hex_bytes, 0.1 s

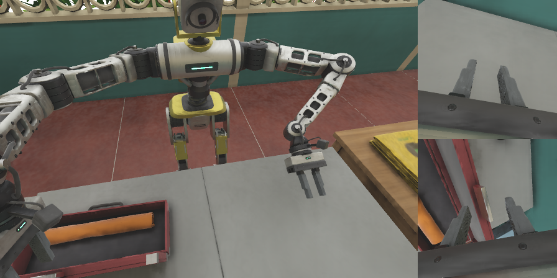R -295 402 40, 7 91 -42, 15 -42 -89, 52. L 339 541 260, 19 39 -90, -98 0 -20, 34. Base. Camera 646, 1 75 66, 100 -2 0

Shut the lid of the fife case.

8037AA8417F5804803864800800800800800800B18800800800
